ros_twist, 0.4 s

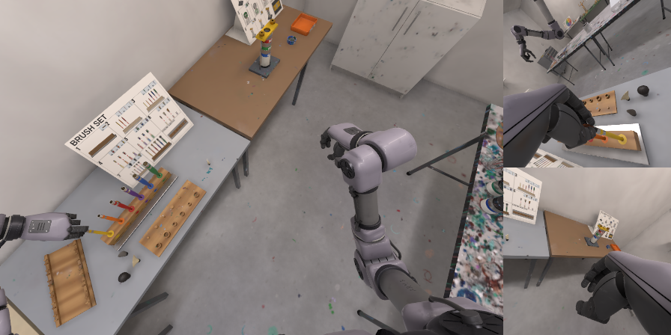R 440 -311 1120, 0 1 -100, 100 0 0, 24, tips 15 27 124, 22 66 125, 5 66 125, -11 40 66, -27 38 60. L 405 518 991, 14 -3 -99, 26 96 1, 2, tips 15 -38 124, 21 -54 125, 5 -56 125, -12 -42 56, -28 -40 51. Base. Head -14 68. Camera 216 -13 1685, 37 -9 -93, -23 -97 0

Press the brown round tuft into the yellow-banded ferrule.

right_twist: {linear: {x: 0.000, y: 0.000, z: 0.000}, angular: {x: 0.00, y: 0.00, z: 0.00}}
right_gripper: {position: 0.024}
right_thumb: {thumb_x: 0.000, thumb_y: 0.000, thumb_z: 0.000}
right_index: {index_x: 0.000, index_y: 0.000, index_z: 0.000}
right_middle: {middle_x: 0.000, middle_y: 0.000, middle_z: 0.000}
right_ring: {ring_x: 0.000, ring_y: 0.000, ring_z: 0.000}
right_little: {little_x: 0.000, little_y: 0.000, little_z: 0.000}
left_twist: {linear: {x: 0.000, y: -0.001, z: -0.022}, angular: {x: 0.00, y: 0.00, z: 0.00}}
left_gripper: {position: 0.000}
left_thumb: {thumb_x: 0.000, thumb_y: 0.000, thumb_z: 0.000}
left_index: {index_x: 0.000, index_y: 0.000, index_z: 0.000}
left_middle: {middle_x: 0.000, middle_y: 0.000, middle_z: 0.000}
left_ring: {ring_x: 0.000, ring_y: 0.000, ring_z: 0.000}
left_little: {little_x: 0.000, little_y: 0.000, little_z: 0.000}
cmd_vel: {linear: {x: 0.000, y: 0.000}, angular: {z: 0.000}}
head: {pan: 0.00, tilt: 0.00}
